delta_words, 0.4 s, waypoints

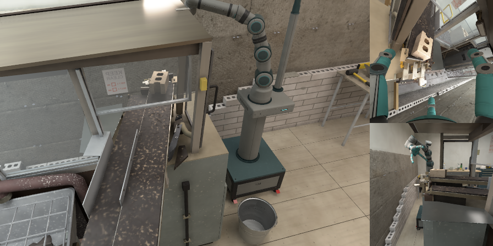R -99 604 1538, -44 51 -73, -89 -34 30, 184, tips 0 -106 179, 92 53 179, -92 53 179. Camera 1965, -1 62 78, 100 2 0

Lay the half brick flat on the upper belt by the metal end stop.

R right 18 up 6 away 22 cw 1i500500500m500500501
